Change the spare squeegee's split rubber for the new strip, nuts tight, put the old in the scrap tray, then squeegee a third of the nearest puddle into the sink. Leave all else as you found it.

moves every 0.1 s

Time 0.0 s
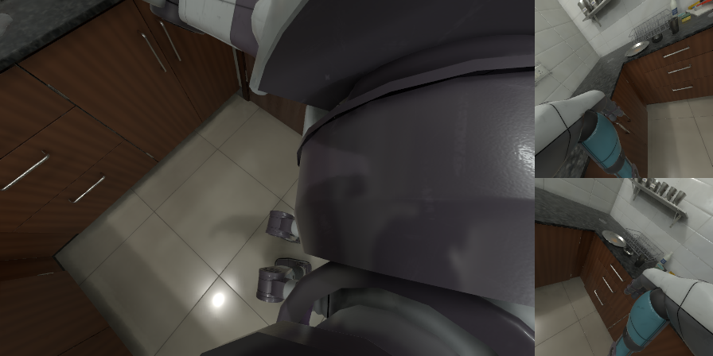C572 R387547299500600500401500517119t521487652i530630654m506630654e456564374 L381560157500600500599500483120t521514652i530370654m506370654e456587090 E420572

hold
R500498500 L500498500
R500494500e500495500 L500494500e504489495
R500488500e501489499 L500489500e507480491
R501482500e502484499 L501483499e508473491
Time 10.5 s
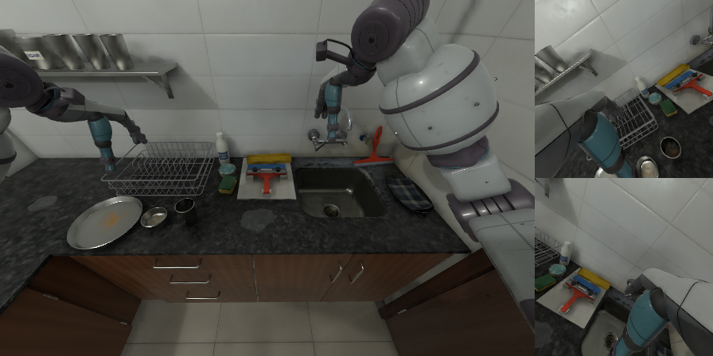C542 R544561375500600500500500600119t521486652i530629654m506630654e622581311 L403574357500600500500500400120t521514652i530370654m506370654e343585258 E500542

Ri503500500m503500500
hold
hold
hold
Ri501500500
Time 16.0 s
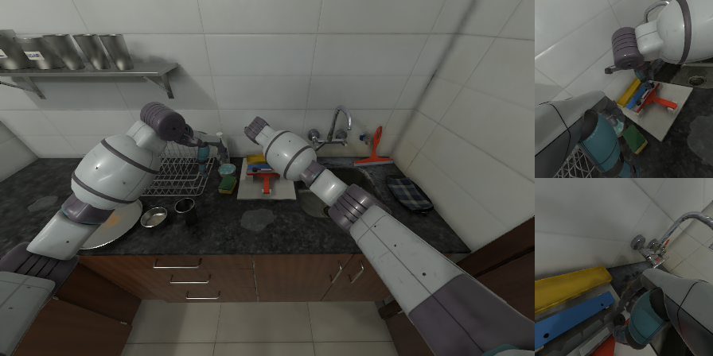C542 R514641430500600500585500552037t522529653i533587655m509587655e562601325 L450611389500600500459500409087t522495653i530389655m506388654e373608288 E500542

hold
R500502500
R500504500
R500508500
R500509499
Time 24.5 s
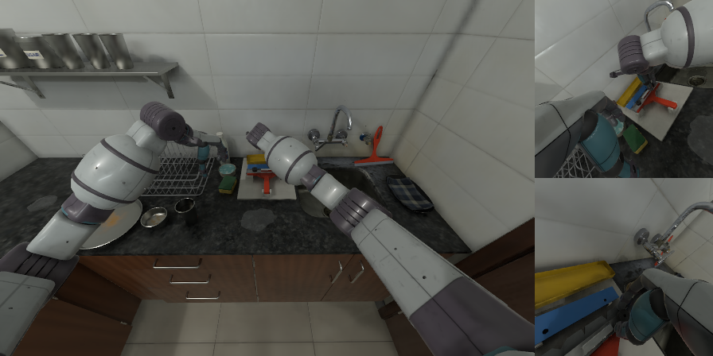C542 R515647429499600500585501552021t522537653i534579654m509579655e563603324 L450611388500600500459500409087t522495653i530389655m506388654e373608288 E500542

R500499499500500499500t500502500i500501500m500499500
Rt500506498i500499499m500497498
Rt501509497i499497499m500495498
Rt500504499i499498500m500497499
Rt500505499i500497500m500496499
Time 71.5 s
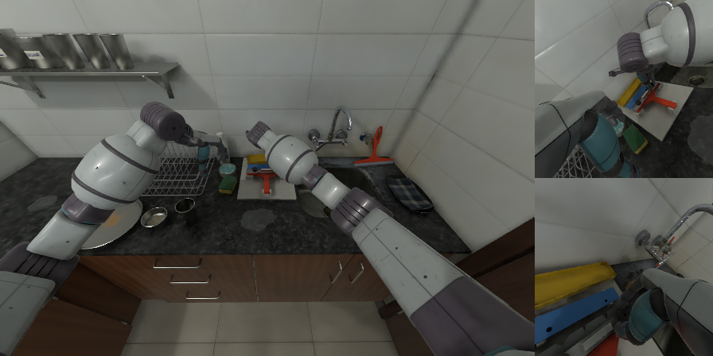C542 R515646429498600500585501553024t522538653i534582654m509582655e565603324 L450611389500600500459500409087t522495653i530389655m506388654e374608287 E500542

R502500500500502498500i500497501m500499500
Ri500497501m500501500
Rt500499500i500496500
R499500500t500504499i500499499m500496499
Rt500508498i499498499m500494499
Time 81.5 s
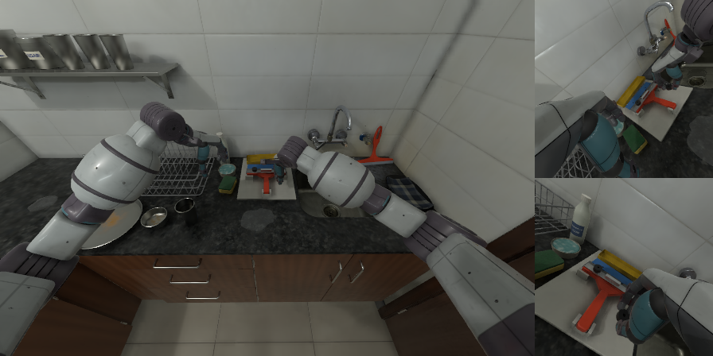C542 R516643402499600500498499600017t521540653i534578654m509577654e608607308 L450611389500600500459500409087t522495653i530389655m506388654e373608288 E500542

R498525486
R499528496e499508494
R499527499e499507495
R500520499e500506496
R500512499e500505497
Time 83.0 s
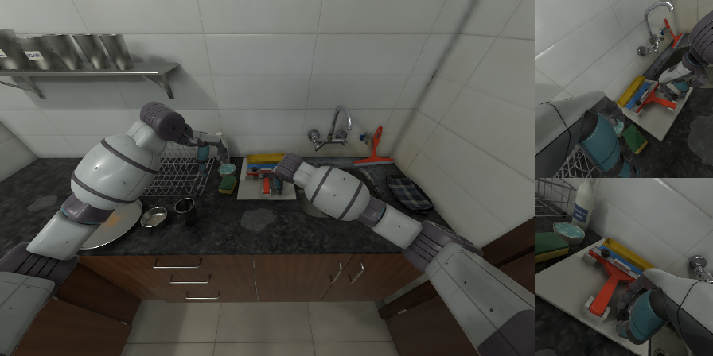C542 R515656400500600499499501600021t521538653i534580655m509579654e608612304 L450611389500600500459500409087t522495653i530389655m506388654e373608288 E500542

Rt500499500i500502500m500502500
Rt500495500i500505500m500506500
Rt500490500i499509500m500510500
Rt500492500i500506500m500507500
Rm500503500
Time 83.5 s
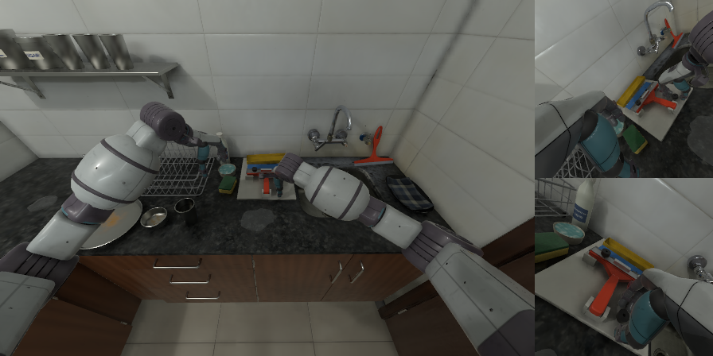C542 R515656400500600499499501600038t521530653i534588655m509588654e608612304 L450611389500600500459500409087t522495653i530389655m506388654e373608288 E500542

Ri500499500
Ri500499500
hold
hold
R500498500
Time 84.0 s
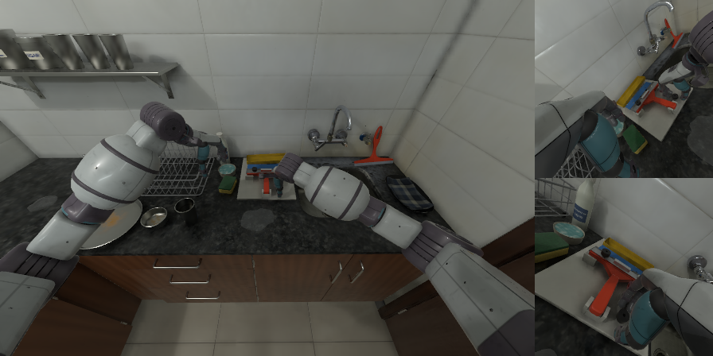C542 R515656400500600499499501600038t521529653i534587655m509588654e608612304 L450611389500600500459500409087t522495653i530389655m506388654e373608288 E500542

R501494500
R501485500 L497499499
R501475499 L491497496500498500500
R498468502500501500500 L485495492500496500500
R492467508500503500500 L482494489500495500500
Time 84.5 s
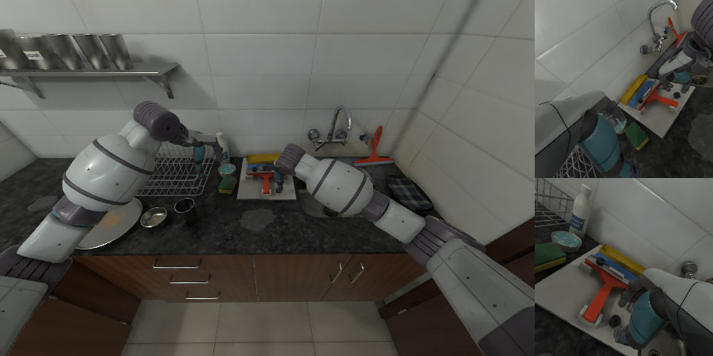C542 R515646401500600500500500600038t521529653i534587655m509587654e608609305 L446609386500600500462500408087t522495653i530389655m506388654e371608286 E500542

R481474518500506500500e475489521 L481493488500494500500
R471486529500510500500e460491527 L480493489500494500500
R464495535500513500500e448493528 L480492490500494500500
R461500535500513500500e442494527 L481494490499494500500
R459497535501513499500e440491525 L483493490500495500500
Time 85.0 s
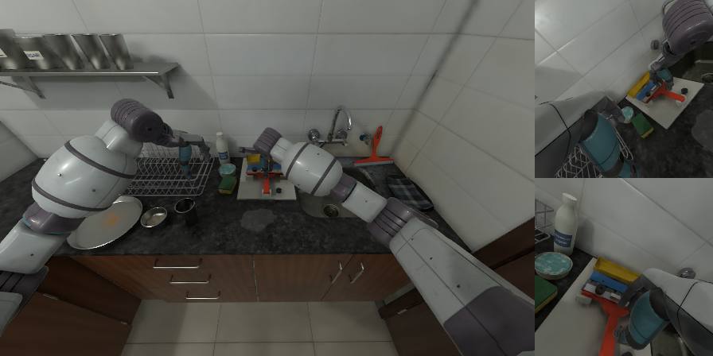C542 R500640416499600499519501598038t521529653i534587655m509587654e588605317 L436606381500600500472500404087t522495653i530389655m506388654e364606279 E500542

R459497536501513499500e437487523 L486494491500496500500
R463497533501512499500e441486519 L491495494
R471498526501510500500e453487513 L495497498
R482501517501507500500
L501500500
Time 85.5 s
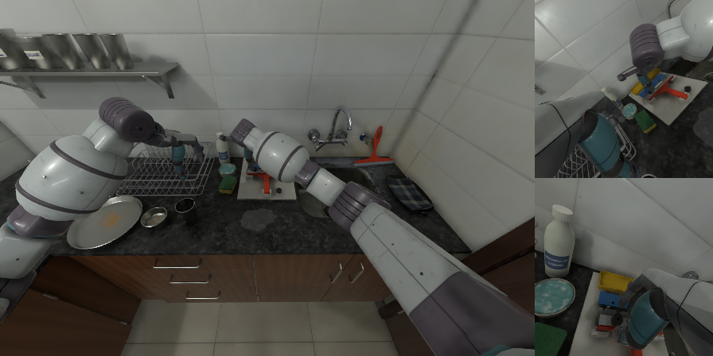C542 R485639429499600498535502594038t521529653i534587655m509587654e562599326 L433604379500600500474500403087t522495653i530389655m506388654e362604276 E500542

hold
hold
hold
R499503500
R499507501
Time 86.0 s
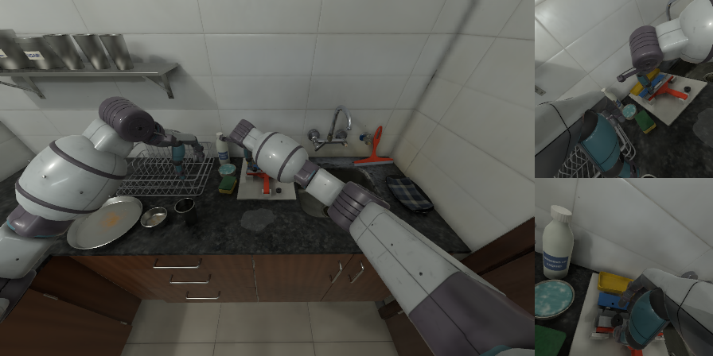C542 R485640429499600499535501594038t521529653i534587655m509587654e561599326 L433604379500600500474500403087t522495653i530389655m506388654e361604276 E500542

R500511501
R500512501
R500512501501500500500
R500511501
R500509501
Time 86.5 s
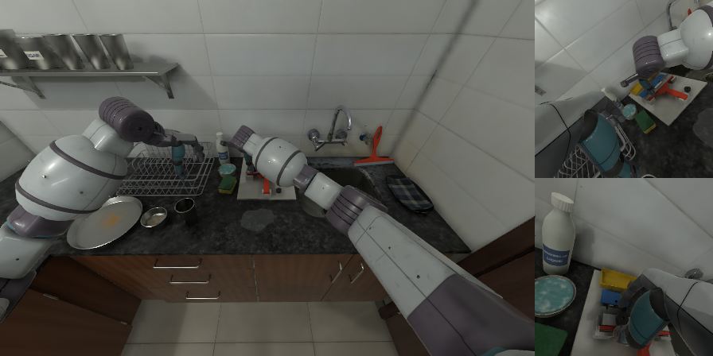C542 R485646429499600500535500594038t521529653i534587655m509587654e560601325 L433604379500600500474500403087t522495653i530389655m506388654e361604276 E500542

R500507500t500501500i500498500m500499500
R500504500t500505500i500494500m500496500
Rt500508500m500492500
Rt500509500i500494500m500490500
Rt500504500i500494500m500496500
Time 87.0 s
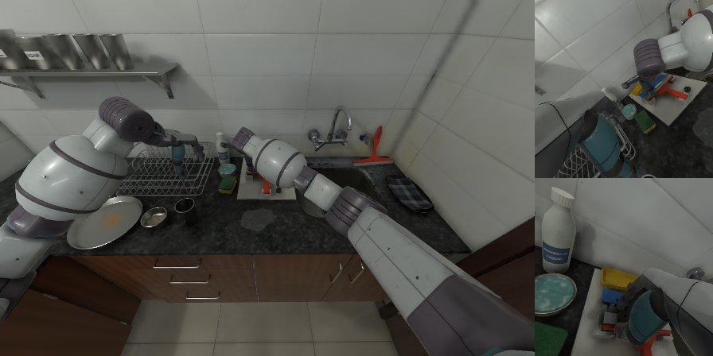C542 R485647429499600500535500594022t521536653i534580655m509579654e560602325 L433604379500600500474500403087t522495653i530389655m506388654e361604276 E500542

Rt500498500m500496500
Rt500502499i500499499m500500499
Rt501506498i499499499m500498499
Rt501506499m500500499
Rm500498500
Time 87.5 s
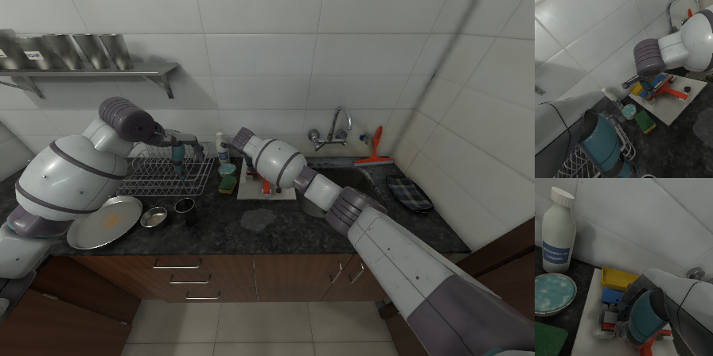C542 R485647429499600500535500594020t522538653i533577654m509579654e560602325 L433604379500600500474500403087t522495653i530389655m506388654e361604276 E500542

R500500500t500505499i500498499m500497499
Rt500506499i500497499m500496499
R500500500500499500500t500507498i500496499
R500500500500495500500t501508498m500496498
R501500499500491500500m500495498
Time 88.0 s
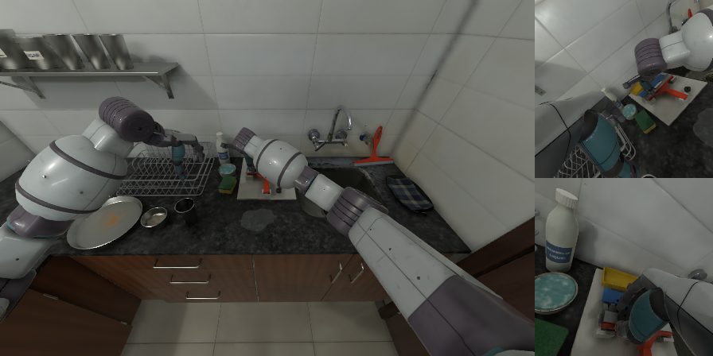C542 R485647429500600500531500595018t522539653i534577654m509578654e561602325 L433604379500600500474500403087t522495653i530389655m506388654e361604276 E500542

R501500500500487500500i499496499
R501500500500483500500t500508498e518498499
R501500500500478500500t499509498i499495499
R502500500500473500500t499511498m500495499
R502500500500468501500t499512497i499494499
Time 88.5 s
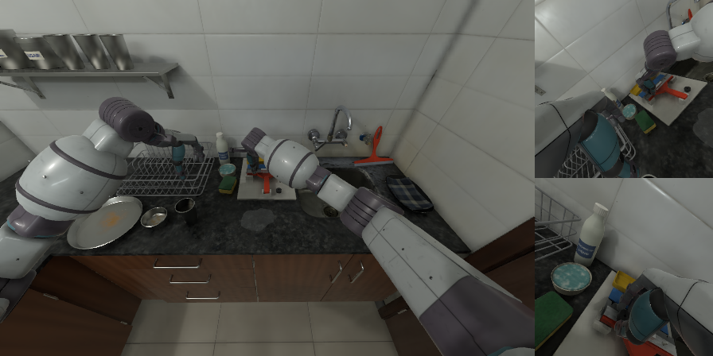C542 R485647429501600500494500600018t522539653i533577654m509577654e570602324 L433604379500600500474500403087t522495653i530389655m506388654e361604276 E500542

R502500500500465501500i499494498m500494498
R502501501500464501500i499493498m500493498e521491501
R502501501499463501500
R502501501499463501500
R502501501499464501500
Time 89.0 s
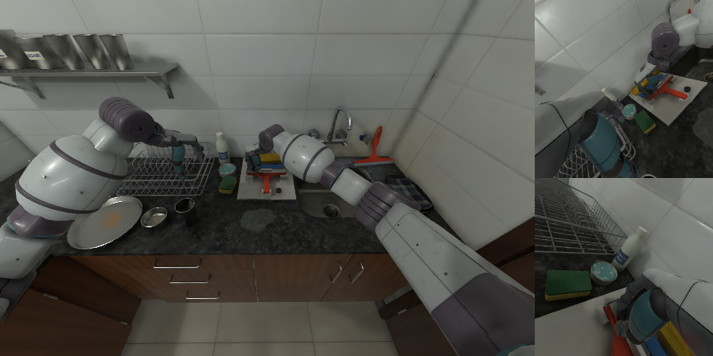C542 R485647429501600501435500576017t522539653i533576654m509577654e578597325 L433604379500600500474500403087t522495653i530389655m506388654e361604276 E500542

R502501501500467501500
R501501501500471501500t499509497i500495498m500495498
R500501501499483501500t500503499i500498499m500498499
R500501501499495501500t500499500i500501500m500501500
R500501501499502500500
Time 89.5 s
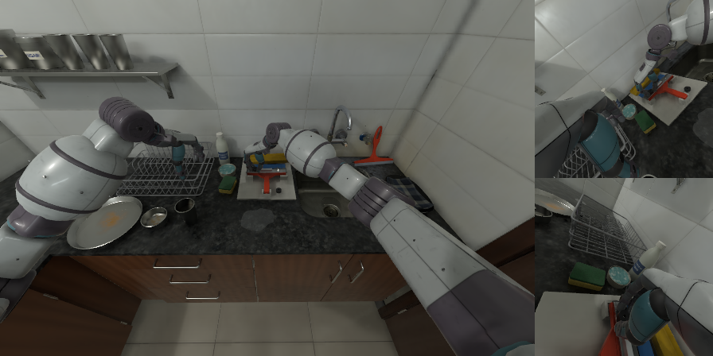C542 R486647430499600500415499552020t522537653i534577654m509578654e575595327 L433604379500600500474500403087t522495653i530389655m506388654e361604276 E500542

R500501500500506500500i500502500m500501500
R500501500500518500500t500499500m500501500e507508495
R500501500500530500500t500498500i500503500m500503500
R499500499500537500500t500496500i499504500m500505500
R499500499500540500500i499505501
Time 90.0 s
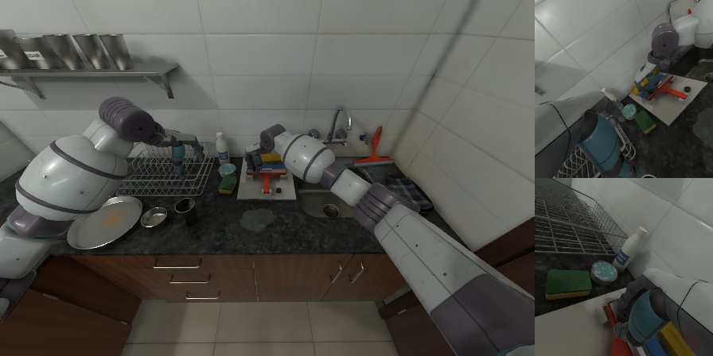C542 R486648430499600500445500583027t522534653i533581654m509582654e577598324 L433604379500600500474500403087t522495653i530389655m506388654e361604276 E500542

R498500499500541500500t500498500i500503500m500502500
R498500500501542499500
R497501500500547499500
R498500500500553499500e457504504
R498499500501545499500t500504500i500498500m500497500
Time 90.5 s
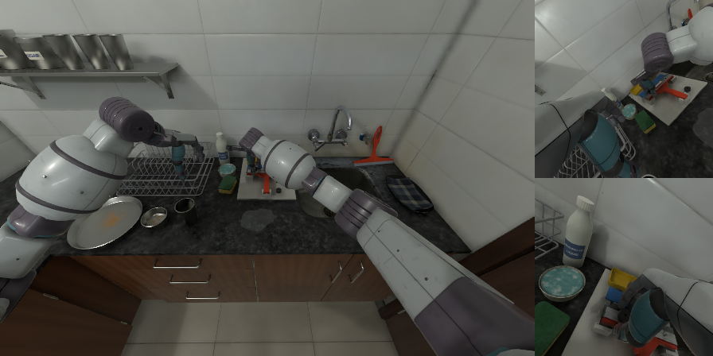C542 R485648429498600499523501597030t522533653i533583654m509583654e566603324 L433604379500600500474500403087t522495653i530389655m506388654e361604276 E500542

R498498500501524498500t500505500i500497500m500495500
hold
R501500500500501498500t499504500i500497500m500501500
Rt499499500i500497501
Ri500497501
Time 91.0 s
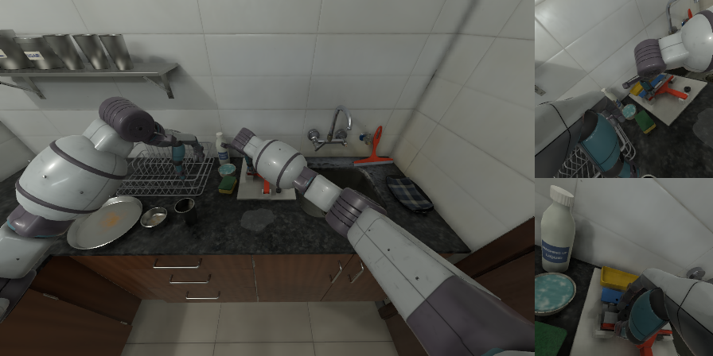C542 R485648429500600500535500594023t522537653i534578655m509582654e560603324 L433604379500600500474500403087t522495653i530389655m506388654e361604276 E500542

Rt500503499i500501500m500497499
Rt501509498i500499499m500494499
R500500500500494500500t501507499
R500499500500484500500
R501500500500473500500t500505499
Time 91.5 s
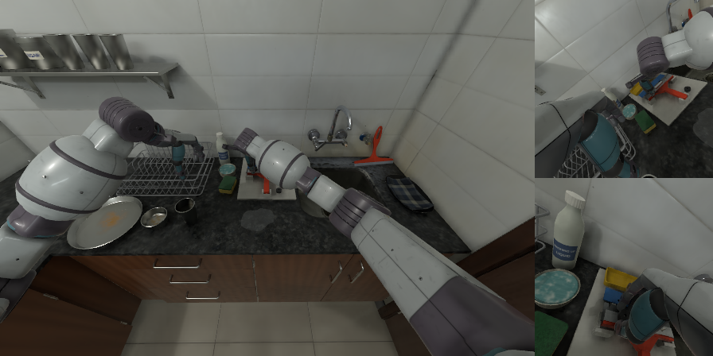C542 R485647429500600500521500598019t523539653i534578654m509579655e563603324 L433604379500600500474500403087t522495653i530389655m506388654e362604276 E500542

R501500500500463500500t499507498i499498499m499495498e534497498
R502500500500457501500t499508498
R502499501500455501500t499510497i499497499m499494498
R502499501500456502500t499511497
R501499501500458502500t498512497i500496499m500493498
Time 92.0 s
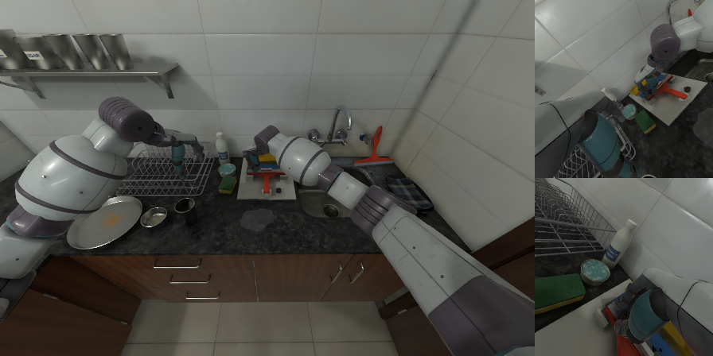C542 R485647429501600501450500586018t523540653i533578654m508579654e576600324 L433604379500600500474500403087t522495653i530389655m506388654e361604276 E500542

R501500501499460502500e505483507
R500500501499462501500i500495499m500492497
R501499501500467501500
R499500500500480501500
hold
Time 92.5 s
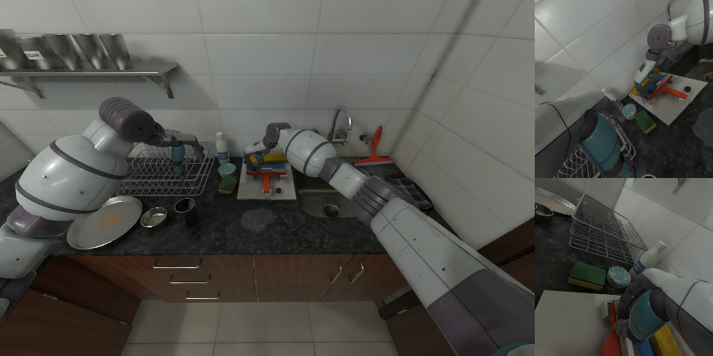C542 R486647430500600501414499550017t522540653i534577654m509579654e575594327 L433604379500600500474500403087t522495653i530389655m506388654e361604276 E500542

hold
hold
R501499500499501500500t499508497i499498499m500495498
R501499500499503500500t500502500i500499500m500499500
R501499500500504500500t500499500i500501500m500501500
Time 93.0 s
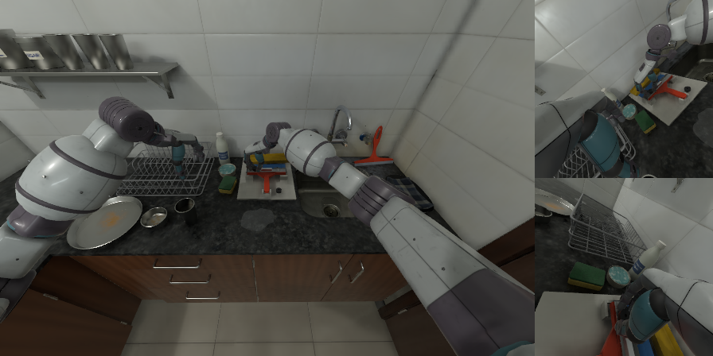C542 R486647430500600500415500553019t522539653i534577654m509580655e574594327 L433604379500600500474500403087t522495653i530389655m506388654e361604276 E500542

R500500500500506500500
R500500500500517500500t500499500i500501500m500501500
R500500499500529500500i500501500e510509493
R500499499500536500500t500496500i500504500m500504500
R499499499500538500500t500497500i500505500
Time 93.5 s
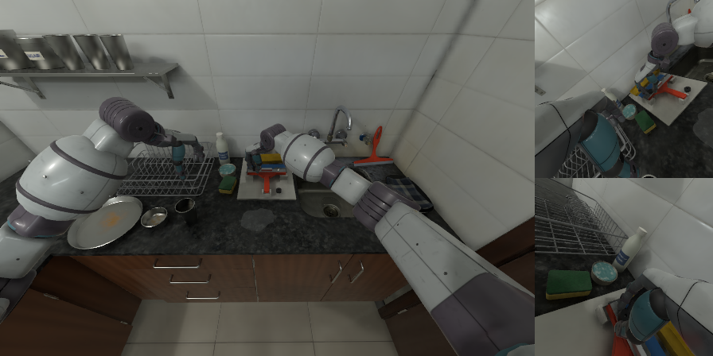C542 R486647430499600499444500583025t522536653i534580654m509583655e578597325 L433604379500600500474500403087t522495653i530389655m506388654e361604276 E500542

R499500499500540500500i500503500m500503499
R498501499501542499500t500498500m500500499
R498499500501546499500t500498500m500498500
R497500500500552499500e459504505
R498500500500546498500t500504500i500499500
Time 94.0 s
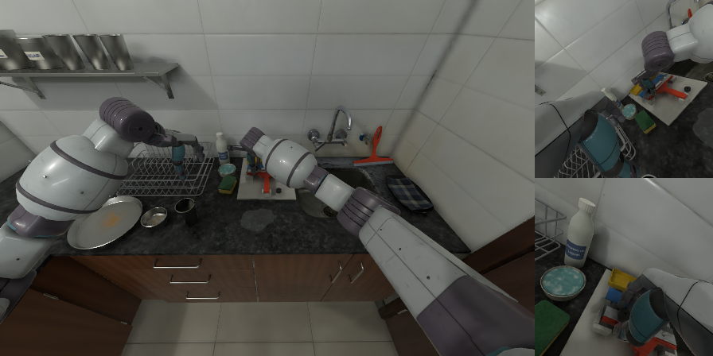C542 R485647429498600499521501598029t522534653i534582654m509583655e568602324 L433604379500600500474500403087t522495653i530389655m506388654e361604276 E500542

R498499500501527498500t500505500i500501501m500495500
R499500500501509498500m500499500
Rt500501499i499500500m500499499
Rt500505499i499496499m500497499
Rt500509497i499493498m500494498
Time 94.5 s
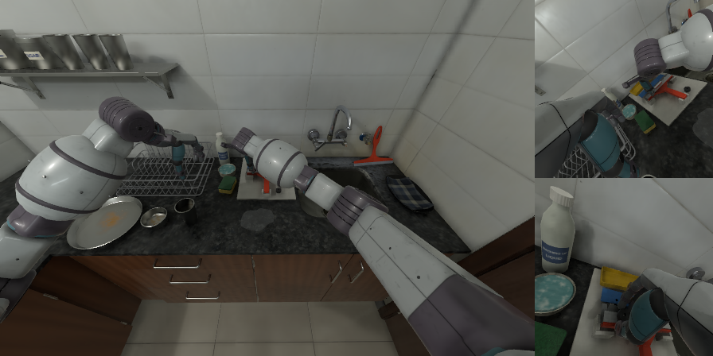C542 R485647429499600500535500594021t522539653i533581654m509580654e561601325 L433604379500600500474500403087t522495653i530389655m506388654e361604276 E500542

Rt500510498i500494499
R500499500
R500499500500495500500m500495499
R501499500500485500500t501509498i499495499
R502500500500474500500t501510497i499494499m500494498
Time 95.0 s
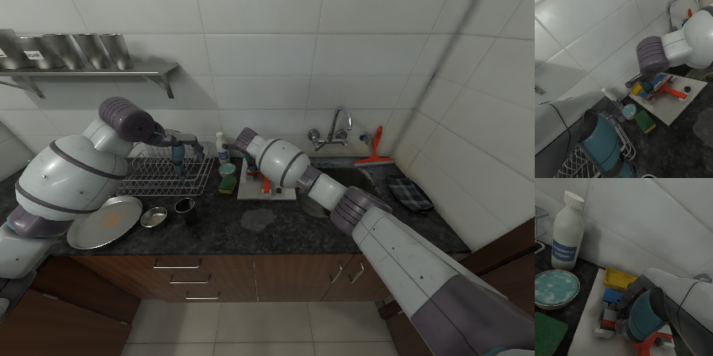C542 R485647429500600500522500598018t522541653i533580654m509579654e563602325 L433604379500600500474500403087t522495653i530389655m506388654e362604276 E500542

R502500500500464500500t501511497e534497497
R502500500500458501500i499494498
R502500500499455501500
R501500500499456501500
R501499501500458502500
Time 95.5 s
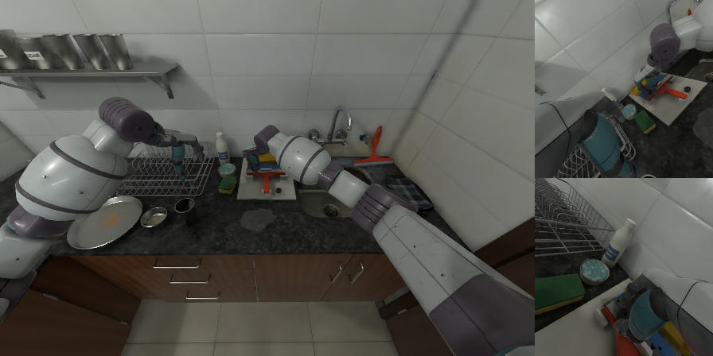C542 R486647429501600500451501587017t523541653i533579654m509578654e577599324 L433604379500600500474500403087t522495653i530389655m506388654e361604276 E500542

R500499501500460502500e506484506
R500499501499462502500 L500500500
R500499501499467501500t500508498i500496499m500496499
R500500500499481501500t500502500i500499500m500499500
R499500500500495501500t500499500i500501500m500501500
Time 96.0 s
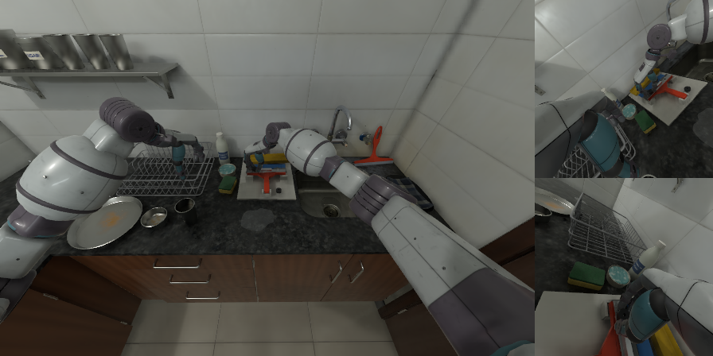C542 R486647430500600500415500552019t523540653i534580654m509578654e575593327 L433604379500600500474500403087t522495653i530389655m506388654e362604276 E500542

R500500499500502501500
R500500499500506500500t500500499i500501500m500502500
R500500499499518500500t500500499i500502500
R499500500499530500500t500497500i500503500m500503500
R499500499500537500500
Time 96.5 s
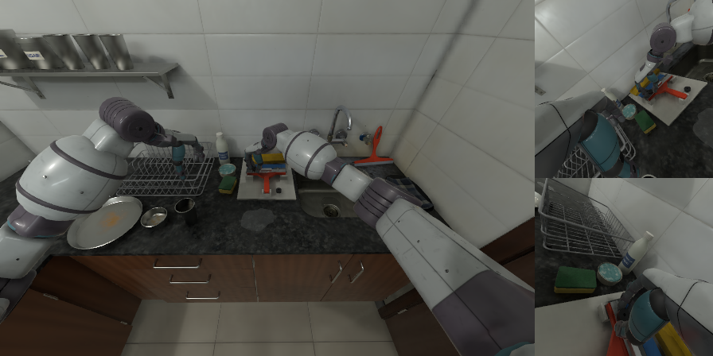C542 R486647430500600499434501575024t523537653i533583654m509582654e578595326 L433604379500600500474500403087t522495653i530389655m506388654e361604276 E500542

R499500499501539500500
R499500499501541500500t500497500
R499500500500542499500t499497500i500499500
R498501500500547499500
R498500500500553498500
